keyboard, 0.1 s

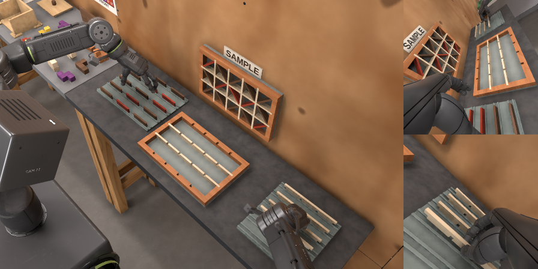R 224 958 471, 0 100 0, 70 0 71, 2, tips 13 33 104, 19 48 104, 3 47 102, -9 33 55, -17 33 50. L -191 852 886, 0 100 0, -97 0 26, 81, tips 13 11 103, 20 -89 104, 6 -90 105, -8 -33 56, -18 -33 50. Base. Camera 995, 0 78 63, 100 0 0

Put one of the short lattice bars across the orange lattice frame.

R> a10 r8 w10 q3 x2
